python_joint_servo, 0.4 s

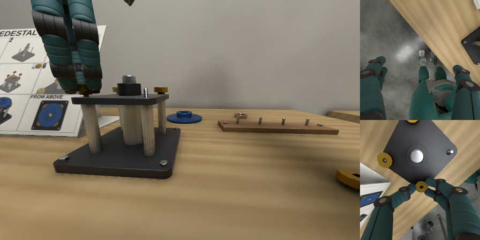R joints 145 59 -97 122 -61 74 89, 373 -68 111, 0 0 -100, -100 7 0, 16, tips 0 -16 145, 12 19 146, -12 16 146. L joints 120 72 -54 129 -58 102 1, 330 150 179, 0 0 -100, 0 -100 0, 126, tips 0 75 145, 12 -74 147, -12 -74 147. Torso joints 404. Base. Camera 170 -60 101, 74 -62 -26, -65 -76 0
right.servo_j([2.525, 1.033, -1.697, 2.126, -1.071, 1.296, 1.550])
right.gripper.move(0.016)
right.move_thumb(0.000, -0.016, 0.145)
right.move_index(0.012, 0.019, 0.146)
right.move_middle(-0.012, 0.016, 0.146)
left.servo_j([2.103, 1.258, -0.949, 2.255, -1.004, 1.782, 0.015])
left.gripper.move(0.126)
left.move_thumb(0.000, 0.075, 0.145)
left.move_index(0.012, -0.074, 0.147)
left.move_middle(-0.012, -0.074, 0.147)
torso.move(0.404)
base.move(0.000, 0.000, 0.000)

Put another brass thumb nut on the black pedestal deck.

right.servo_j([2.670, 1.016, -1.868, 2.127, -0.998, 1.196, 2.425])
right.gripper.move(0.001)
right.move_thumb(0.000, -0.005, 0.141)
right.move_index(0.012, 0.009, 0.143)
right.move_middle(-0.012, 0.008, 0.144)
left.servo_j([2.108, 1.259, -0.947, 2.253, -1.000, 1.784, 0.016])
torso.move(0.403)
